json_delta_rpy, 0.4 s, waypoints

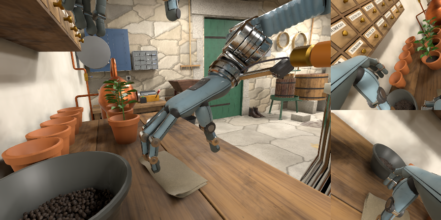R 420 299 74, -6 -6 -100, 75 66 -9, 108, tips 16 25 127, 25 151 128, 7 148 127, -12 151 123, -27 150 107. L 476 364 307, 0 0 -100, -100 0 0, 108, tips 16 -23 126, 25 -155 127, 6 -155 127, -11 -156 122, -28 -156 103. Camera 322 582 228, 42 -88 -22, -91 -42 -5

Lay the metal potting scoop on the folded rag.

{"right": {"position": {"x": 23.3, "y": -68.3, "z": 9.6}, "rotation": {"roll": 0.4, "pitch": -2.4, "yaw": -11.5}, "grip": 0.67, "thumb": {"thumb_x": -0.1, "thumb_y": 18.7, "thumb_z": 0.8}, "index": {"index_x": 0.0, "index_y": -19.6, "index_z": -0.1}, "middle": {"middle_x": 0.0, "middle_y": -19.2, "middle_z": 0.1}, "ring": {"ring_x": 0.1, "ring_y": -19.7, "ring_z": -0.5}, "little": {"little_x": -0.3, "little_y": -20.1, "little_z": -0.7}}, "left": {"position": {"x": 0.1, "y": -0.8, "z": 0.0}}}
